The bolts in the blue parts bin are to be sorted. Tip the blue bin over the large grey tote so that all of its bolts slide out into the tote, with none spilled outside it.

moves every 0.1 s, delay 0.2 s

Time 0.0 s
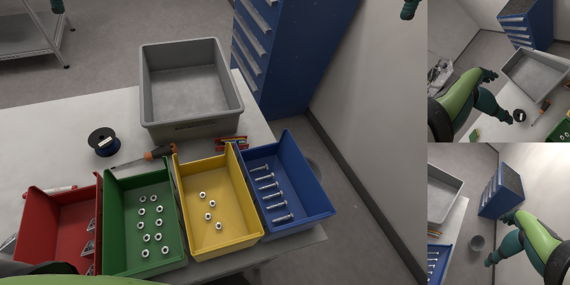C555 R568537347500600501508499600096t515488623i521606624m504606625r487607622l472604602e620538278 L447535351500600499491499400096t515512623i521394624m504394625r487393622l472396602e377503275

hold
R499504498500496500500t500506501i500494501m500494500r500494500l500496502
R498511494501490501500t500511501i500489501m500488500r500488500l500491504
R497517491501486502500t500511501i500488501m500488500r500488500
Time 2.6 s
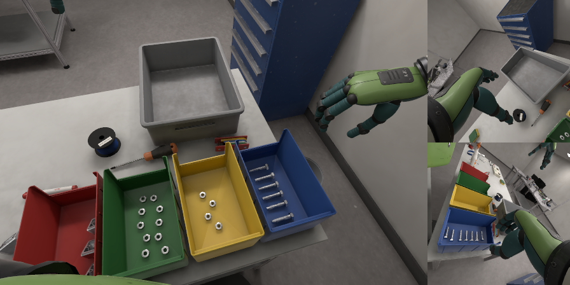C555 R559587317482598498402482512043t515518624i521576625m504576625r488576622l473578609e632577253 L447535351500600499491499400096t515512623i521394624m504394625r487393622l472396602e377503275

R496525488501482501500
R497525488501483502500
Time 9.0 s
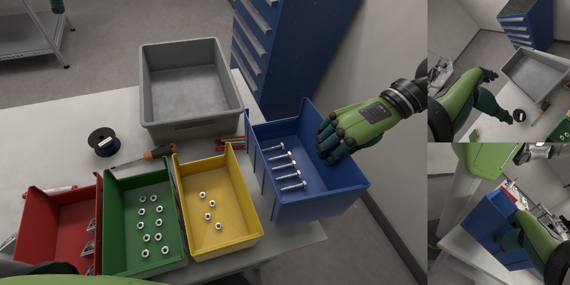C555 R560594309476597491410474466000t518539623i520551625m503550623r488548621l473550608e628582257 L447535351500600499491499400096t515512623i521394624m504394625r487393622l472396602e377503275

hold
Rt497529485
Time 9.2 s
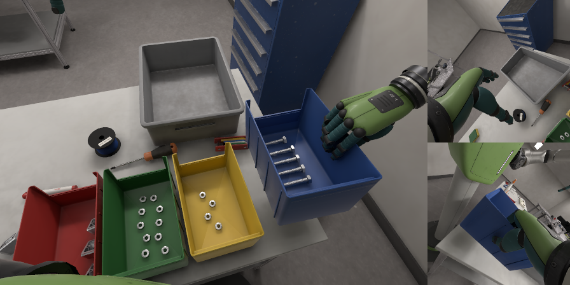C555 R559591309475596490410473466000t518539623i520551625m503550623r488548621l473550608e628581257 L447535351500600499491499400096t515512623i521394624m504394625r487393622l472396602e377503275

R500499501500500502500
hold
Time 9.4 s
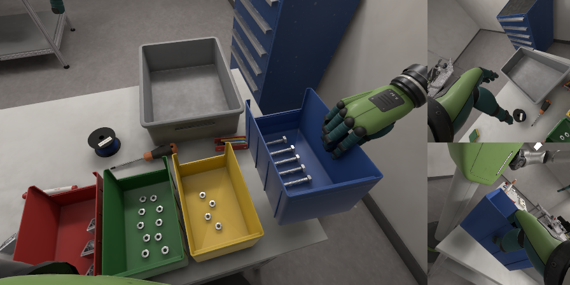C555 R560591309475596490410473466000t518539623i520551625m503550623r488548621l473550608e628581257 L447535351500600499491499400096t515512623i521394624m504394625r487393622l472396602e377503275

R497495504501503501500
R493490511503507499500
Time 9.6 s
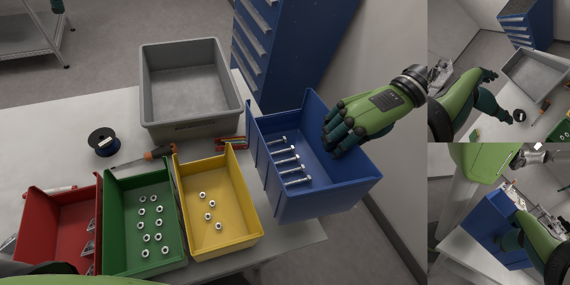C555 R560591309475596490410473466000t517539623i520551625m503550623r488548621l473550608e628581257 L447535351500600499491499400096t515512623i521394624m504394625r487393622l472396602e377503275

R489485518504511497500t496529485i499483491
R486482521505514496500
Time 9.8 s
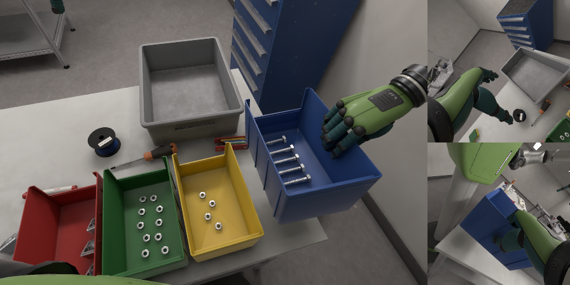C555 R559590310476597492408474469000t517539623i520551625m503550624r488548621l473550609e628581258 L447535351500600499491499400096t515512623i521394624m504394625r487393622l472396602e377503275

R484480523506515496500
R483480523507516495500
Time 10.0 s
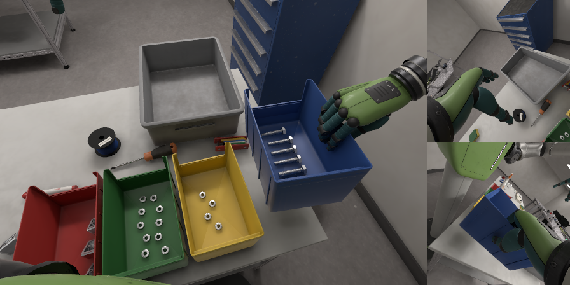C555 R556587315479598497405479477000t517539623i520551625m503550624r488548621l473550609e627579261 L447535351500600499491499400096t515512623i521394624m504394625r487393622l472396602e377503275

R483482524507516495500t495528486m502492496l501499500
R483484524507516495500
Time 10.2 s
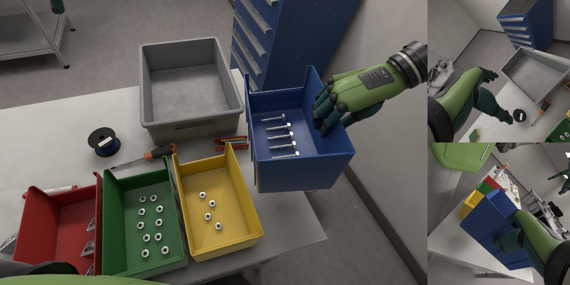C555 R553583320483599504402484487000t517539623i520551625m503550624r488548621l473550609e626576265 L447535351500600499491499400096t515512623i521394624m504394625r487393622l472396602e377503275

R483487525507517495500
R483488525508517495500
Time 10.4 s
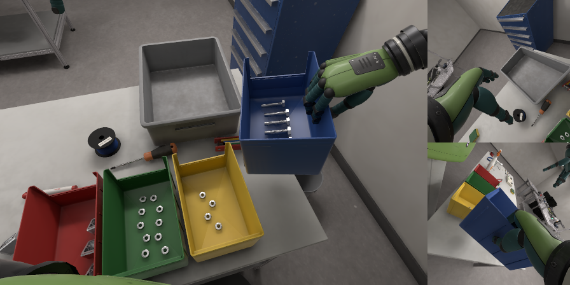C555 R548580327491599511400491502000t517539623i520551625m504550624r488548621l473550609e624573269 L447535351500600499491499400096t515512623i521394624m504394625r487393622l472396602e377503275

R483490525508516494500
R483492524507516494500
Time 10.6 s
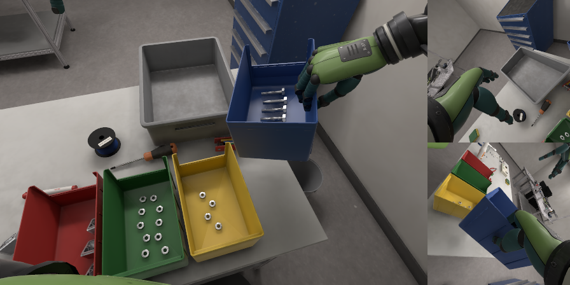C555 R545578333498599517401495514000t517539623i520551625m505550624r488549622l473550609e622571273 L447535351500600499491499400096t515512623i521394624m504394625r487393622l472396602e377503275

R483494525507516494500
R483495526508516494500
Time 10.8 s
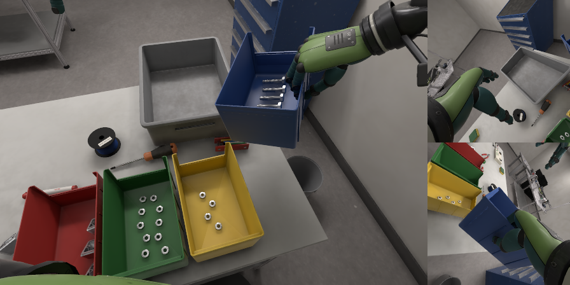C555 R542576338504598520403499523000t517539623i520551625m505550624r488549622l473550609e619568278 L447535351500600499491499400096t515512623i521394624m504394625r487393622l472396602e377503275

R482495527508516494500t494528486i499484493m500492495l502498499
R481495527508517494500
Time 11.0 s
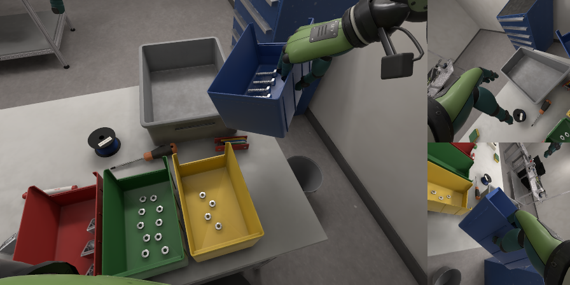C555 R539576344511597523406503534000t517539623i520551624m505550624r488549622l473551609e615565283 L447535351500600499491499400096t515512623i521394624m504394625r487393622l472396602e377503275

R480494527509517494500
R481494528509516494500
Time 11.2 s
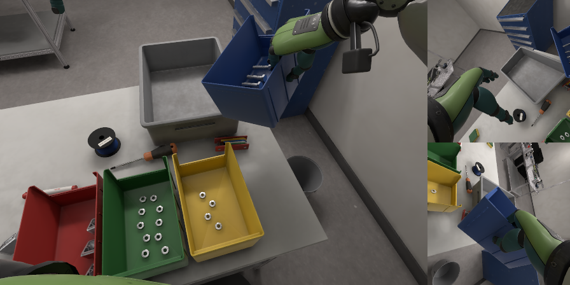C555 R534575351522594526413506549000t516538623i521551625m504550624r488549622l473551609e610563288 L447535351500600499491499400096t515512623i521394624m504394625r487393622l472396602e377503275

R482494528508516494500
R482494527508516494500
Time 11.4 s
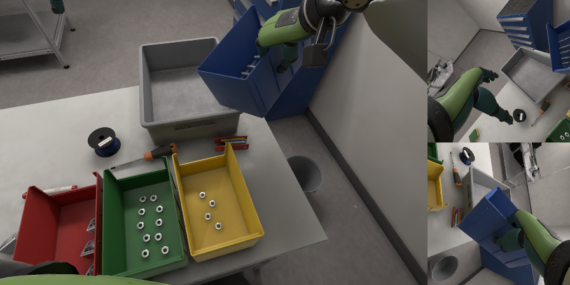C555 R531574356528592528418507557000t516538623i521551625m504550624r488550622l473552609e604560293 L447535351500600499491499400096t515512623i521394624m504394625r487393622l472396602e377503275

R481494526509516493500
R482495527509515492500t494528486i499486493m501491494r501494497
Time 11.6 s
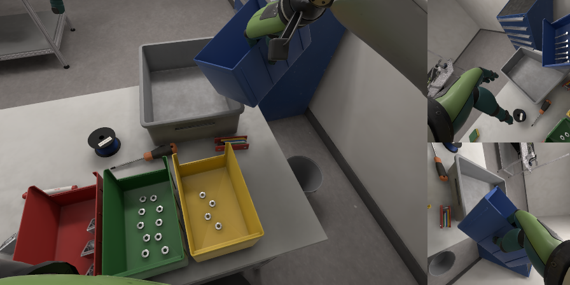C555 R528573362536589528426509567000t516538623i521551625m504550624r488550622l473552609e596557297 L447535351500600499491499400096t515512623i521394624m504394625r487393622l472396602e377503275

R485495528510511490500
R489496527512504487500
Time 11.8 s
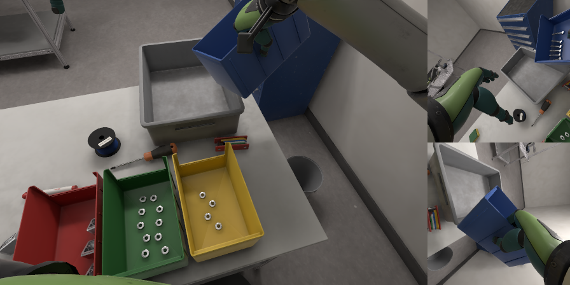C555 R524572368544585528435509576000t516538623i521551625m504550624r488550622l473552610e588554302 L447535351500600499491499400096t515512623i521394624m504394625r487393622l472396602e377503275

R494497522512497486500
R498498516511492486500i498487494l503495498
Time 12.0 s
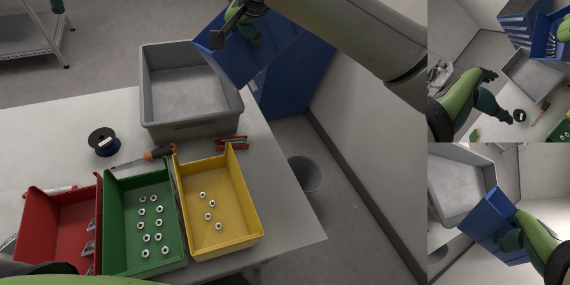C555 R521571376555578531441509580000t516538623i522550625m504550624r488550622l473552610e582551304 L447535351500600499491499400096t515512623i521394624m504394625r487393622l472396602e377503275

R501498513510489486500e503493499
R501498512509488487500
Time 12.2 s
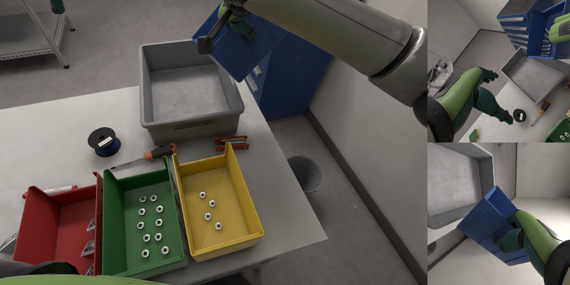C555 R521571380560569539438510578000t515538623i521550625m504550624r488550622l473553610e580550304 L447535351500600499491499400096t515512623i521394624m504394625r487393622l472396602e377503275

R500498511509489488500i500486493
R499500510510489487500
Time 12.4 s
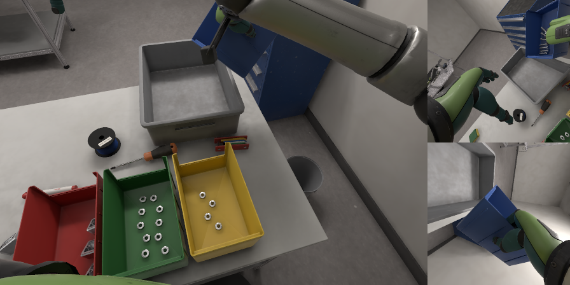C555 R521571382563562547433512574000t515538623i519550625m504550624r488550622l473553610e581549304 L447535351500600499491499400096t515512623i521394624m504394625r487393622l472396602e377503275

R498501510511489487500
R497502509512490488500
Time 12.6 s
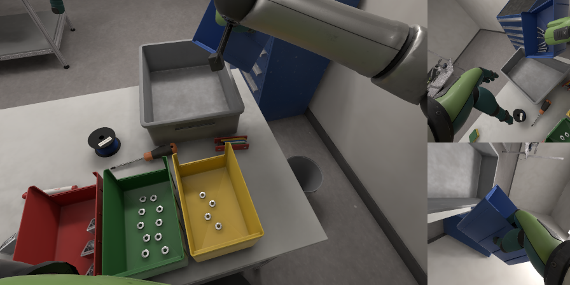C555 R521570386564551558427515567000t515538623i520550624m504550624r488551622l472553610e582548304 L447535351500600499491499400096t515512623i521394624m504394625r487393622l472396602e377503275

R495503509512490489500i499488494r501492496
R494504509513490490500
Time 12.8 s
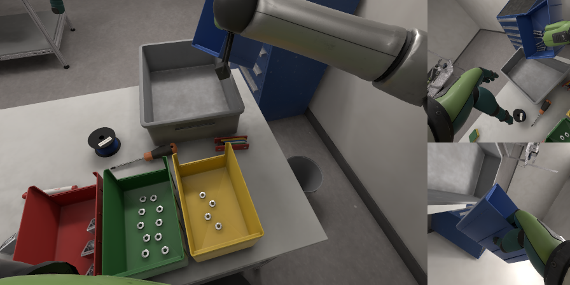C555 R521570388564543564425517564000t515538623i520550624m504550624r488551623l472554610e583549304 L447535351500600499491499400096t515512623i521394624m504394625r487393622l472396602e377503275

R493505509514491490500
R491505508513491489500
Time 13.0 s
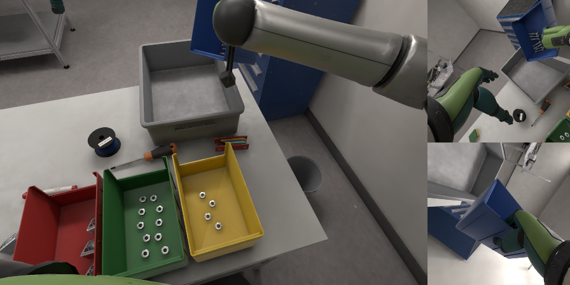C555 R519571390562532572422519559000t514537624i519549624m504550624r487552623l472554610e584550303 L447535351500600499491499400096t515512623i521394624m504394625r487393622l472396602e377503275

R490504508513491489500e499503500
R490502507514491491500t499531485i502491496m501492495r502489495l503494497
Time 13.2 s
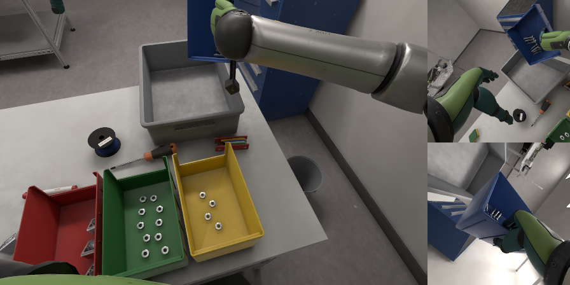C555 R517572393559519579419520555000t512536624i517548623m504550624r486553623l472554610e583551303 L447535351500600499491499400096t515512623i521394624m504394625r487393622l472396602e377503275

R490501505515491491500
R489501503515491491500t500532485i502493497l502494497
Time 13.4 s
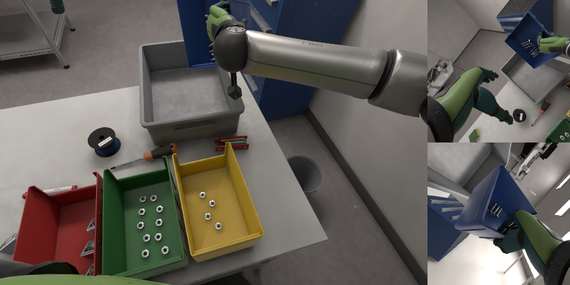C555 R514572395553504585417522551000t512535624i518547623m504550623r486553623l473553610e583552304 L447535351500600499491499400096t515512623i521394624m504394625r487393622l472396602e377503275

R489501502515492491500i501494498r503489494l501496498
R488500501515493491500i501495498r503488494
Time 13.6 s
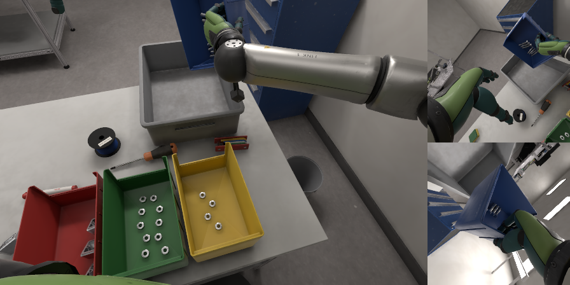C555 R512572396548495587416524548000t512536624i519547623m504550623r486553623l473552609e583553304 L447535351500600499491499400096t515512623i521394624m504394625r487393622l472396602e377503275

R488498500515493491500t501531486i500496499l501496499
R488496499516494491500r503489494l500496499e495506501
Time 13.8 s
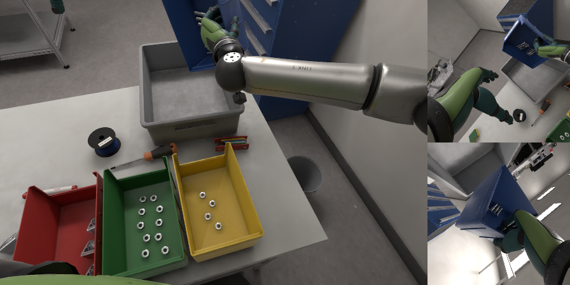C555 R510572396542482589415525546000t512536624i520547623m504550623r486552623l473552609e582556304 L447535351500600499491499400096t515512623i521394624m504394625r487393622l472396602e377503275

R490495497517495491500e494504501
R490493495517496491500
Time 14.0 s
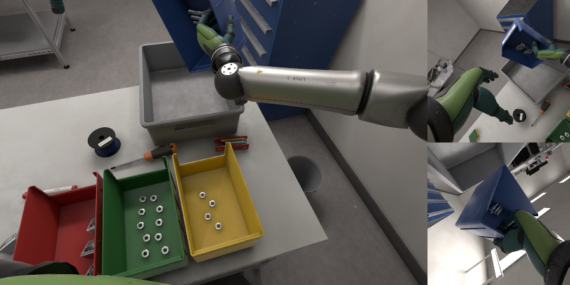C555 R507572396536469588414527544000t512536624i521548624m504551623r486552623l473552609e581557304 L447535351500600499491499400096t515512623i521394624m504394625r487393622l472396602e377503275

R491493494517497492500
R490492492517497491500t501529486i499493496r501490495l500497499
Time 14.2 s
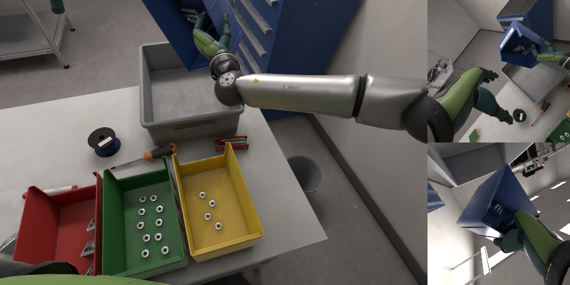C555 R504570395530456585415528544000t512537624i521549624m504551624r488552622l472551609e580557304 L447535351500600499491499400096t515512623i521394624m504394625r487393622l472396602e377503275

R489491491517497491500
R490492490516498492500
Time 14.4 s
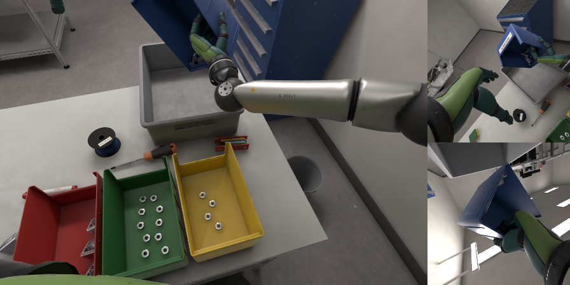C555 R501568393522442578416529546000t513537624i521549625m504551624r487552622l472550609e579559304 L447535351500600499491499400096t515512623i521394624m504394625r487393622l472396602e377503275

R492494490514498493500
R493495491512498494500e495497502
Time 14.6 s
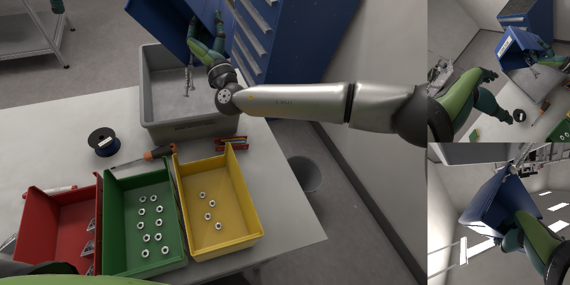C555 R498565391517432571417530548000t513538623i520550624m504551623r486551622l472549608e578559305 L447535351500600499491499400096t515512623i521394624m504394625r487393622l472396602e377503275

R495496494508499496500t502528487i500490496m501490495l501498499
hold
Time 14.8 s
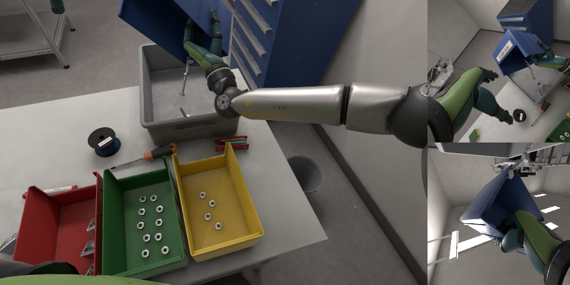C555 R497564389513426566418530549000t513538623i520550624m504551623r486551622l472548608e577559305 L447535351500600499491499400096t515512623i521394624m504394625r487393622l472396602e377503275

R500500500
Ri498492497l500499500
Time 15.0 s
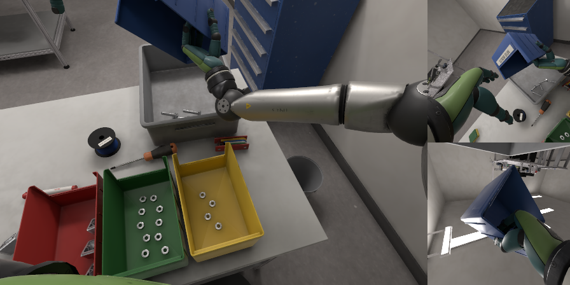C555 R496564388510423563419530550000t513538623i522550624m505551623r487550622l472548608e576558305 L447535351500600499491499400096t515512623i521394624m504394625r487393622l472396602e377503275

hold
hold
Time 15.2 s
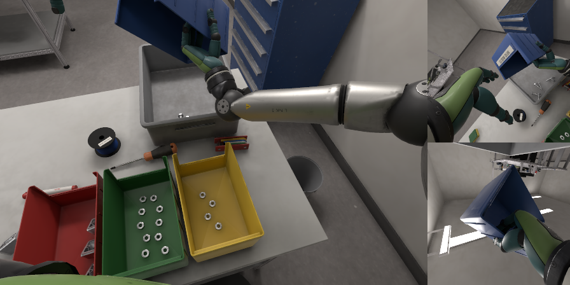C555 R496564388510423563419530550000t514537623i522550624m505551623r487550622l473547608e576558305 L447535351500600499491499400096t515512623i521394624m504394625r487393622l472396602e377503275

Rt502529487i499490496
R500500499501500500500
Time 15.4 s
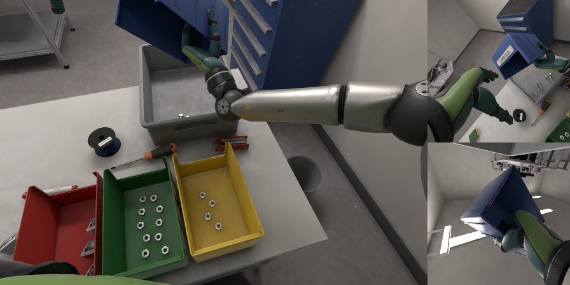C555 R496564388510423563419530550000t514538623i521550625m505551623r487550622l473547608e576558305 L447535351500600499491499400096t515512623i521394624m504394625r487393622l472396602e377503275

hold
hold
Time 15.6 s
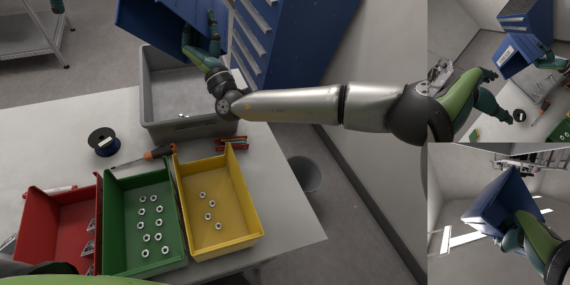C555 R496564388510423563419530550000t514538624i521550625m505551623r487550622l473547608e576558305 L447535351500600499491499400096t515512623i521394624m504394625r487393622l472396602e377503275

hold
R504500502496501506500
